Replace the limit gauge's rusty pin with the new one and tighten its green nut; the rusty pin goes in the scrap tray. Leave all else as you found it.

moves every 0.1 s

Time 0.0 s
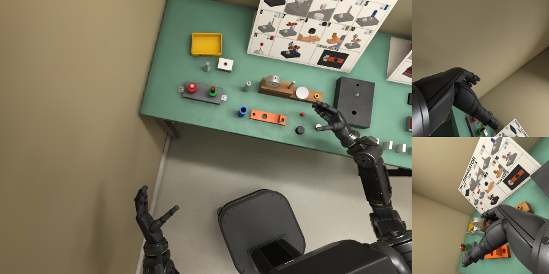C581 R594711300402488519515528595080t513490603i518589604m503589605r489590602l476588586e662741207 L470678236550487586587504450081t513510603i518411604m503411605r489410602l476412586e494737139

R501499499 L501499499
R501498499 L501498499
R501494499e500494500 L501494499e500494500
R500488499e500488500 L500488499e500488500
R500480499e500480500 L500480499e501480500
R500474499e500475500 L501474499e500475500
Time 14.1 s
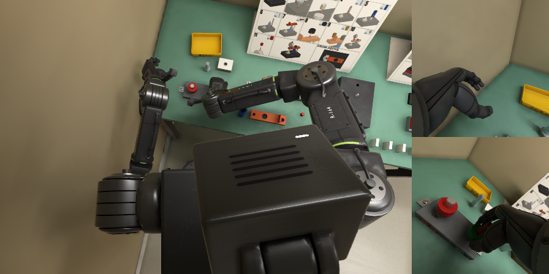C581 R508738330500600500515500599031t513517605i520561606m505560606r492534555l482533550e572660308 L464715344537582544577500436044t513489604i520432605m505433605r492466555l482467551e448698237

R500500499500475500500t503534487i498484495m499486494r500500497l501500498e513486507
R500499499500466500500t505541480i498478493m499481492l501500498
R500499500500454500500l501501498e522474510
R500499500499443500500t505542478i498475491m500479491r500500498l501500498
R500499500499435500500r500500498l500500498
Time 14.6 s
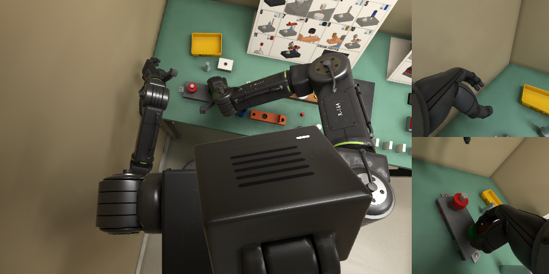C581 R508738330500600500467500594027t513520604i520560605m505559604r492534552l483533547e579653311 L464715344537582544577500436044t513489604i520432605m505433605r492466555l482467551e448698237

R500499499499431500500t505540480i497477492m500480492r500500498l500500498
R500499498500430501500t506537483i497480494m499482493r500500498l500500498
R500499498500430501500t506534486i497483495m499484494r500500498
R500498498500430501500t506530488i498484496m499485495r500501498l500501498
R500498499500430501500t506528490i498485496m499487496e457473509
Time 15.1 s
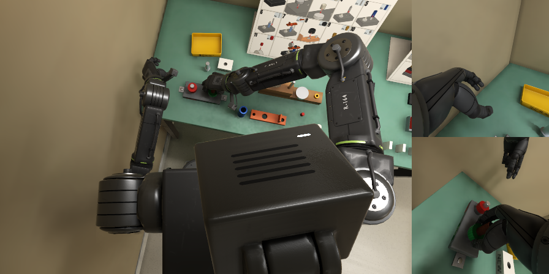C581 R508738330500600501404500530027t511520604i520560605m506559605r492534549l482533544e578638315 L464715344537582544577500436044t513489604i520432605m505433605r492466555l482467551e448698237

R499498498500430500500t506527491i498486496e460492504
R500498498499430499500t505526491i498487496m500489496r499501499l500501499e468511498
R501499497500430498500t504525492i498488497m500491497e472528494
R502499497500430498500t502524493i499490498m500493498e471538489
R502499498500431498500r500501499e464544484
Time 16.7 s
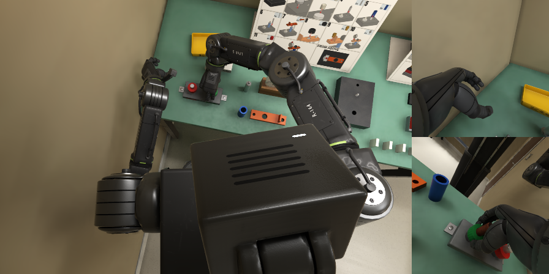C581 R507738330500600500467500405029t511518604i520561605m504559605r492536547l482535543e555652310 L464715344537582544577500436044t513489604i520432605m505433605r492466555l482467551e448698237

R502500498501544500500t501499500i500502500m500502500
R501499499501559500500t501499500i500503500m500502500
R500498499500566501500t501497500i500504500m500503500
R499498499500569502500i500502500m500503500
R499498498500568502500
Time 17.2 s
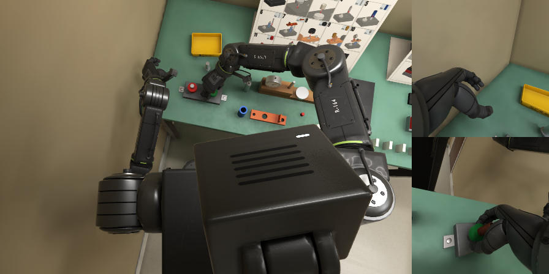C581 R508739330502600501414502449037t511514604i520564605m504564605r492536547l482535543e574648313 L464715344537582544577500436044t513489604i520432605m505433605r492466555l482467551e448698237

R499497498500559502500m500501500
R499497497500549503500m501499500r500500503l500499503
R499497498500540503500t501500500r500499503
R499498499500536502500r500498506l501498505e477472507
R499498500500542501500t501501500r500499504l500500503e480480504
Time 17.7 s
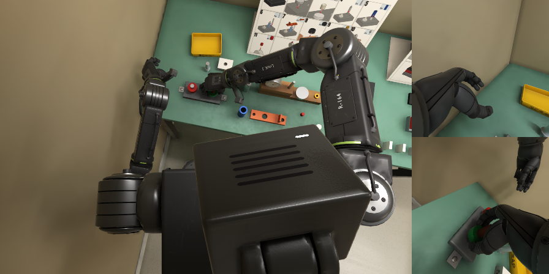C581 R507738330499600500401499514038t512513604i520564605m505564605r492535550l482534546e574635316 L464715344537582544577500436044t513489604i520432605m505433605r492466555l482467551e448698237

R501499501500551500500r500500503e487492502
R503500501500560499500r500500502l500500501e501512498
R504501499500565498500t501503500l500500501e513533493
R503501498499567498500t501504500e521555485
R504501498499567498500r500500501l500500501
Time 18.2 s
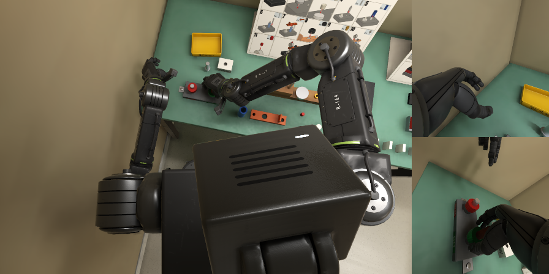C581 R506738330498600501439498579039t512512605i520564605m505564605r492534554l482534549e574641315 L464715344537582544577500436044t513489604i520432605m505433605r492466555l482467551e448698237

R504501498499568498500t501504500
R504501499499568498500
R502500498500554499500
R501500498500534499500l501499500
Rt500500499
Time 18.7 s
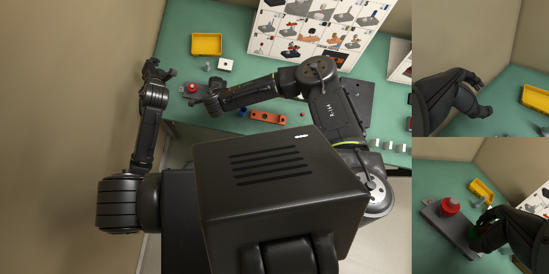C581 R507738330500600499514501599036t513516605i520564605m505564605r492534555l482533549e571657309 L464715344537582544577500436044t513489604i520432605m505433605r492466555l482467551e448698237

R500499499501506500500t500499500l501499501
hold
Rr500500501
Rt500501500i500499500m500499500
Rt500505500i500495500m500495500
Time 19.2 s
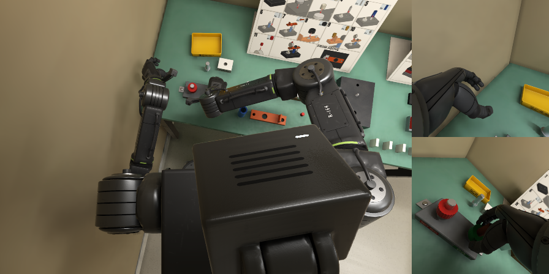C581 R507738330500600500519500598036t513515605i520564605m505564605r492534556l482532550e570658309 L464715344537582544577500436044t513489604i520432605m505433605r492466555l482467551e448698237

R501500500500499500500
R501500500500494500500t500505500i500495500m500495500
R501500500500487500500t500511498i499496499m500495498r500500499l500500499e507492504
R501500499500470501500t502529490i498488497m500487495r500500497l500500498
R501500499500452501500t504541480i498481493m499481491e530483506
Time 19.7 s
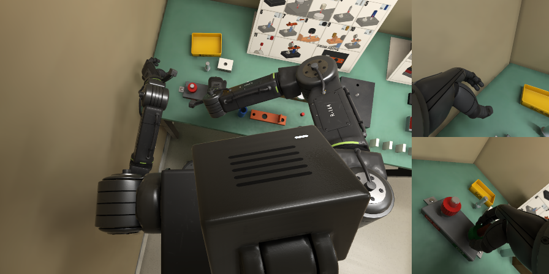C581 R507738330500600500500500600028t514519604i519559605m505560605r492534554l482532549e572657310 L464715344537582544577500436044t513489604i520432605m505433605r492466555l482467551e448698237

R501499499500437501500t504538482i498483494m499482492l501500498
R501499499500428500500t503537483i498482494m500481492r500500498l501500498
R502499499500425500500t501535485i498484496m501483494r500500498
R501499499500423500500t500531488i499486496m501485495r500500498l500500498
R501499499500423501500t498525491i499489497m500488496r500500498l500500498
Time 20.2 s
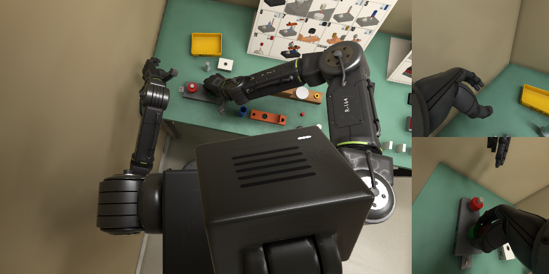C581 R507738330501600500418501558027t515519604i520558605m505560605r492534551l483533546e582645313 L464715344537582544577500436044t513489604i520432605m505433605r492466555l482467551e448698237

R501498500500423501500t497519494i499492498m500491497r500500498
R501498500500424501500t497514496i499495499m501493498r500500498l500500498e457473509
R501498500500424501500t498512498i500498500m501495499r500500498l500501498e461493503
R501498500500423499500r500501498e468515497
R502499500500423498500t498523494i500496499m500494498e469532492
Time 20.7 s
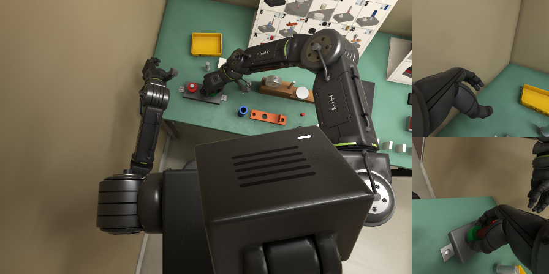C581 R507738330497600501409498459029t514515605i520557605m506558605r492534548l482533543e569637316 L464715344537582544577500436044t513489604i520432605m505433605r492466555l482467551e448698237

R503500501501423497500t498529491i499493498m500493498l500501500e463542487
R503500502501425497500t498528491i499494498r499501499e454546481
R502500501500441497500i499493498m499492498l500501500
R502500500500464498500t497524493i499491498m499490497l500501499
Rt497524492i498488497m499487496r500501499
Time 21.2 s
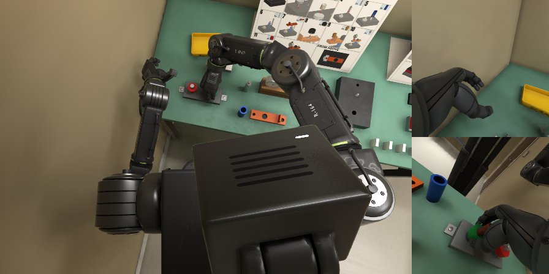C581 R508738330499600500466500406028t514519604i520559605m505560605r491535547l482535543e555650311 L464715344537582544577500436044t513489604i520432605m505433605r492466555l482467551e448698237

R500500499500494499500i498489498m500488496
Rt497522493i499490498
hold
Rt498519495i499492498m500490497
Rt498517495i499493498m500491497
R500500499501502500500t499508498i499497499m500496499
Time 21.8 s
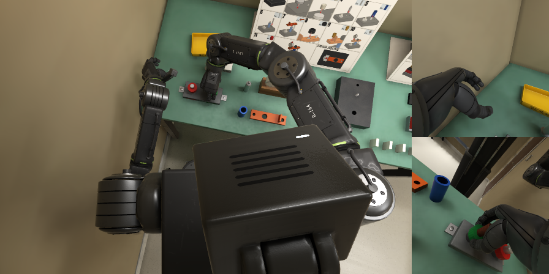C581 R508738330500600500469500405028t513519604i520559605m506560605r492536547l482535542e553651310 L464715344537582544577500436044t513489604i520432605m505433605r492466555l482467551e448698237

R500500500501505500500t500501500i500501500m499500500e508504500
R500500499501520500500t500499500m500501500
R500500499500539500500t500499500i500502500m500501500
R501500499500555500500t500498500i500502500m500502500
R501499499500564501500t500497500i500504500m500504500e563491505
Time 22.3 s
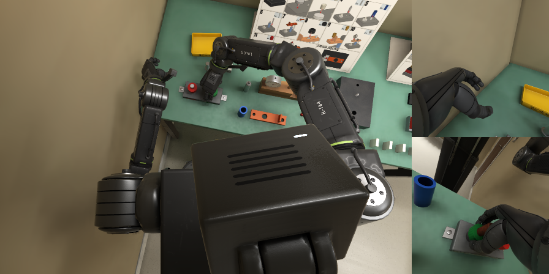C581 R508738330501600501441501420033t513516604i521562605m506562605r492536547l482535542e564650312 L464715344537582544577500436044t513489604i520432605m505433605r492466555l482467551e448698237

R501498498500567501500t500497500m500503500
R500497498500568502500i500502500m500501500
R499496498500561502500r500499503l500499503
R499497497500550502500
R499498498500540502500t500501500r500498506l500498505
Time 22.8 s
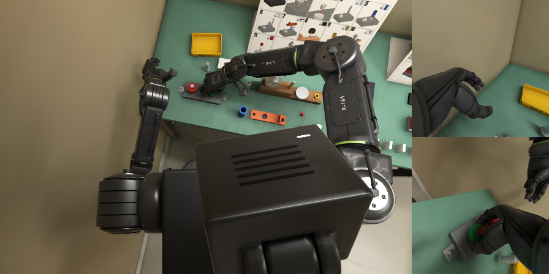C581 R507738330501600500400501491039t513513604i521565605m506565605r492535549l482534545e578641315 L464715344537582544577500436044t513489604i520432605m505433605r492466555l482467551e448698237

R500499498500533502500i499500500r500499503l500499502
R500498499500533502500e480477505
R500498500500541501500r500500502l501500501e484486503
R501499501500552500500e494501500
R503501500500561498500e504517497
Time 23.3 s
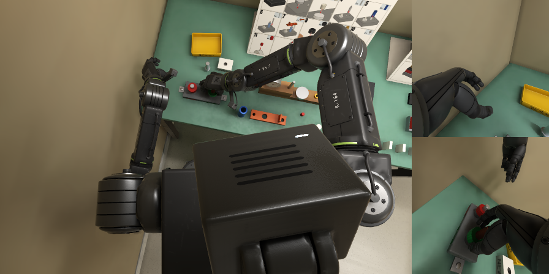C581 R506737330497600500410497543040t512512605i520565605m506565605r492534553l482533548e571633317 L464715344537582544577500436044t513489604i520432605m505433605r492466555l482467551e448698237

R503502499500565498500r500500502l500500501e516540491
R504502498499567497500t502505500l500500501e518555485
R504501498499568498500l500500501e505554484
R504501498499569498500t501505500l500500501e488548484
R503500499499565499500e476538486
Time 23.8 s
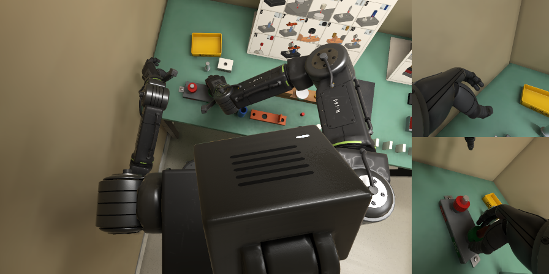C581 R507738331499600500477500597038t513514605i520565605m505565605r492534555l482533549e574650312 L464715344537582544577500436044t513489604i520432605m505433605r492466555l482467551e448698237

R501500498500548499500
R500499498501528500500
hold
Rt500501499
Rt500500499
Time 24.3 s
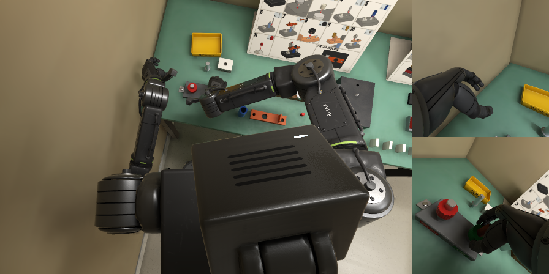C581 R507738330500600500519500598036t513516605i520565605m506565605r492534555l482533549e569656310 L464715344537582544577500436044t513489604i520432605m505433605r492466555l482467551e448698237

Rt500499500
R500500500500500500500i500498500m500497500l500500501
R500500499500499500500i500495500m500495500
R501500499500497500500m500495500
R501500499500492500500i500496500m500495500
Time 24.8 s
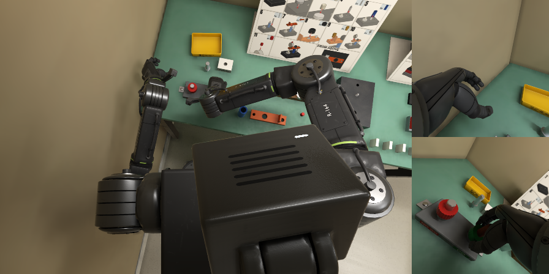C581 R507738330500600500518500598033t513515605i520560605m505561606r492534555l482533550e569656310 L464715344537582544577500436044t513489604i520432605m505433605r492466555l482467551e448698237

R501499499500483500500t500505499i500499500m500498499
R501499499499465500500t502522494i499491498m499490496r500500499l501500498e526493502
R501499499500447500500t504538485i498483494m499483492r500500497e539493500
R501499499500433500500t504543479i498479492m499479490
R501498499501427501500t504541480l501500498e532471507
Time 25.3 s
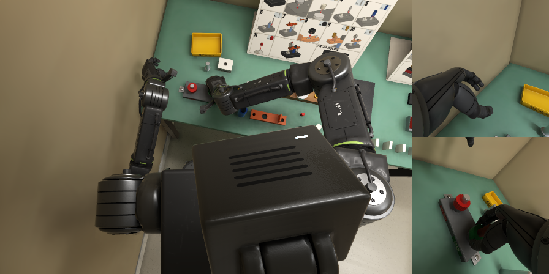C581 R507738330501600500461501592027t514519604i519558604m504559604r492534553l482533548e578654310 L464715344537582544577500436044t513489604i520432605m505433605r492466555l482467551e448698237

R502498499500424501500t503542480i498479493m500479491r500500498
R502498499500424501500t502538482i498481494m501481492r500500498l500500498
R502498500500424501500t500533487i498486496m501484494r500500498l500500498
R502498501500424501500t499525491i498490497m500488496r500500498e461461513
R502497501500423501500t498518495i498495499m500492498r500500498l500500498
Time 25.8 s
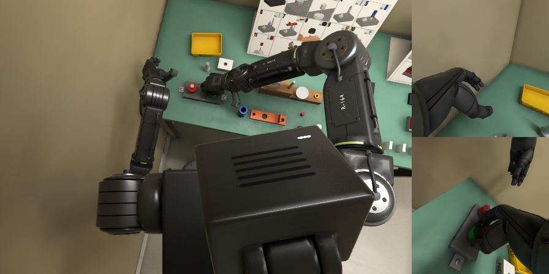C581 R507738330498600501401498515027t515517604i520556604m505558604r492534550l482533546e577638315 L464715344537582544577500436044t513489604i520432605m505433605r492466555l482467551e448698237

R502497501500423500500t496514497i499498500m500495499r500500498e462500502
R502498501500423498500t495511498i499499500m501497499r500501498l500501498e468520496
R502499501501423498500t494509499i499500500m501498500e470536490
R503500502501424497500t495513498i500499500e461544484
R503500502501428497500t496520496i500496499m500496499r500501500l500501500e453544479
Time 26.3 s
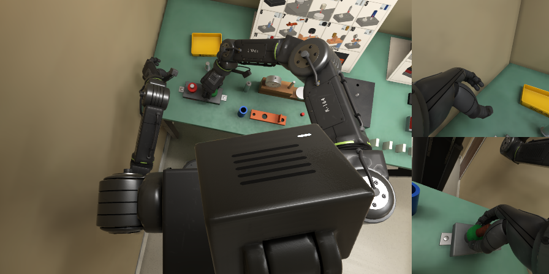C581 R507738330498600500438499422030t514516605i520559605m506559605r492534548l482534543e564644314 L464715344537582544577500436044t513489604i520432605m505433605r492466555l482467551e448698237

R503500501500448497500t497525493i499492498m499492497
R502499500500470498500t497521493i499490497m499490496r499501499l500501500
Rt498520494i498488497m499487496
Rm500488496r500501499l500500499
Rt500522494i498488497m500487496
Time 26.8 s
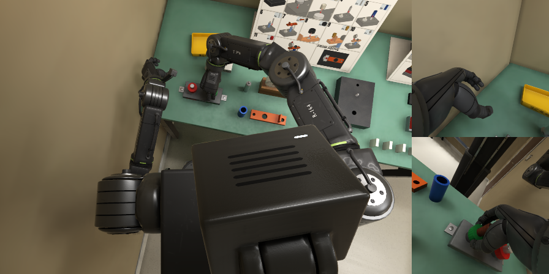C581 R508738330500600500469500405028t512518604i520559605m506560605r492536547l482535543e554652310 L464715344537582544577500436044t513489604i520432605m505433605r492466555l482467551e448698237

Rm500486496
Rt500517496i499491498m499490497
R501500500500503500500t500506499i500497499m499496499
R501500500500509500500t500499500i500501500m500501500e511503501
R501500500501526500500t500499500i500501500m500501500
R500500499501544500500t500498500i500502500m500502500
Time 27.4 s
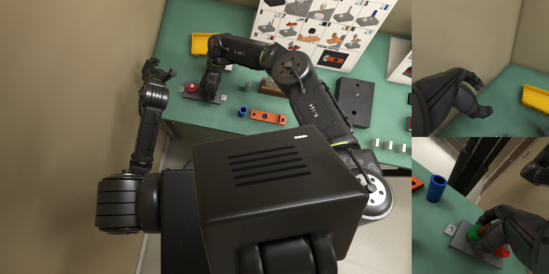C581 R508738330500600500461500408032t511517605i520561605m506562606r492536547l482535543e557652311 L464715344537582544577500436044t513489604i520432605m505433605r492466555l482467551e448698237

R500499499501558500500t500498500i500502500m500502500
R500498499500566501500t500497500i499503500m500503500
R500497499500569501500
R499497498500568502500
R499497497500560502500
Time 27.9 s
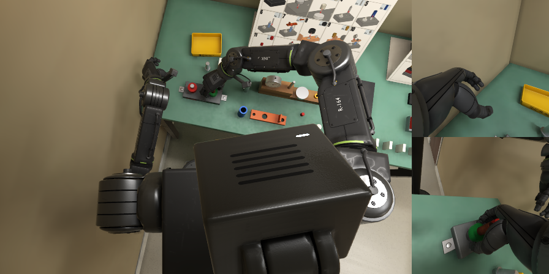C581 R508738330502600501406502467038t511514604i519564605m506565606r492536547l482535543e576645314 L464715344537582544577500436044t513489604i520432605m505433605r492466555l482467551e448698237

R499497497499551503500t501500500m500499499r500499501l500500501
R499498498499544502500i501500500r500498505l501499504
R499498499500544502500r500499504l500499504e477474506
R501499501500550501500r500499503l501498504e483484503
R503500501501558499500t501502500r500500502e493501500
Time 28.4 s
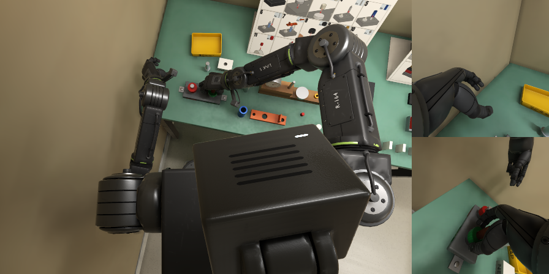C581 R506737330498600499405498532040t512512605i520564605m506564605r492534551l482534547e572633317 L464715344537582544577500436044t513489604i520432605m505433605r492466555l482467551e448698237

R504501500500564498500l501499502e509524495
R503501498500567497500t501504500r500500502e518546489
R504501498499568497500t502505500l500500501
R505501498498568498500t501505499r500500502
R504501499499568499500t501505499
